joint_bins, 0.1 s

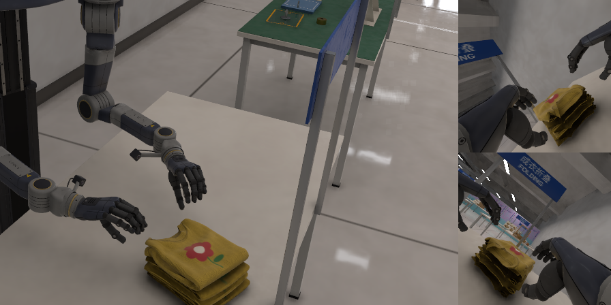R joints -52 0 50 86 -90 23 89, 565 -89 119, 68 32 -66, 60 28 75, 61, tips 15 9 124, 21 85 126, 4 85 125, -13 86 122, -28 88 109. L joints -44 0 46 86 -94 28 92, 564 103 119, 66 -33 -67, -61 29 -74, 62, tips 15 -9 124, 21 -85 126, 4 -85 125, -13 -86 122, -28 -89 109. Torso joints 654. Base. Camera 1438 -899 1051, -52 69 -50, 76 64 11

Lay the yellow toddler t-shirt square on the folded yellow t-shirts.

128 123 127 134 126 128 135 186 128 128 128 128 128 128 128 128 128 128 128 128 128 128 128 128 123 128 134 126 129 134 187 128 128 128 128 128 128 128 128 128 128 128 128 128 128 128 128 128 128 128
